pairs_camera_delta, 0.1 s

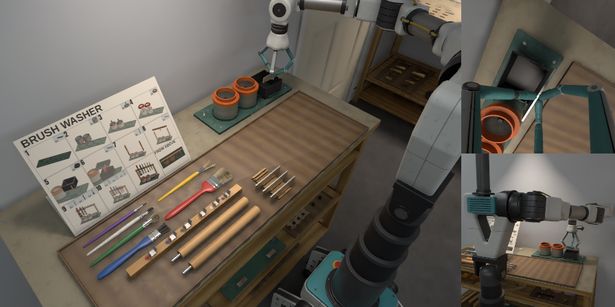R 170 -296 1362, -1 70 71, 69 52 -50, 3, tips 0 -9 167, 6 5 166, -5 4 166. Base. Camera 851, 2 -70 -72

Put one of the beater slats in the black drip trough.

position x=-7 y=+1 z=+10 rotation rx=+0.5 ry=-0.1 rz=+0.2 grip=-3 thumb thumb_x=+0 thumb_y=+2 thumb_z=-1 index index_x=-2 index_y=-2 index_z=-1 middle middle_x=+2 middle_y=-2 middle_z=-1 | base forward=+0 left=+0 turn_left=+0.0
